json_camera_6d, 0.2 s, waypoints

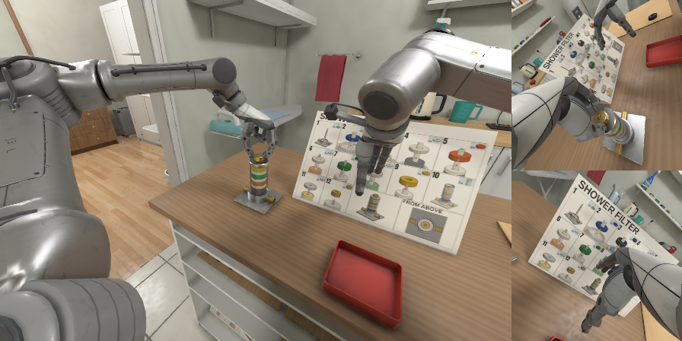R 252 16 472, 0 88 47, 58 -38 72, 104, tips 9 -10 133, 25 112 135, 7 113 135, -11 113 131. L 9 -51 593, -1 88 47, -99 4 -11, 23, tips 15 -31 134, 27 -70 135, 7 -70 135, -11 -47 60. Head 35 28. Camera 1282, 0 -88 -47
{"right": {"position": [0.252, 0.016, 0.472], "rotation": [-0.815, -0.273, 0.512, 0.580, -0.383, 0.719], "gripper": 0.104, "thumb": [0.009, -0.010, 0.133], "index": [0.025, 0.112, 0.135], "middle": [0.007, 0.113, 0.135], "ring": [-0.011, 0.113, 0.131]}, "left": {"position": [0.009, -0.051, 0.593], "rotation": [0.117, 0.466, -0.877, -0.993, 0.042, -0.110], "gripper": 0.023, "thumb": [0.015, -0.031, 0.134], "index": [0.027, -0.070, 0.135], "middle": [0.007, -0.070, 0.135], "ring": [-0.011, -0.047, 0.060]}, "head": [0.619, 0.489]}

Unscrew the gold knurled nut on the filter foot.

{"right": {"position": [0.252, 0.016, 0.472], "rotation": [-0.814, -0.273, 0.512, 0.580, -0.384, 0.718], "gripper": 0.104, "thumb": [0.009, -0.010, 0.133], "index": [0.025, 0.112, 0.135], "middle": [0.007, 0.113, 0.135], "ring": [-0.011, 0.113, 0.131]}, "left": {"position": [0.009, -0.052, 0.593], "rotation": [0.555, 0.393, -0.733, -0.832, 0.259, -0.491], "gripper": 0.008, "thumb": [0.017, -0.056, 0.125], "index": [0.024, -0.056, 0.130], "middle": [0.006, -0.058, 0.130], "ring": [-0.011, -0.047, 0.060]}, "head": [0.619, 0.489]}
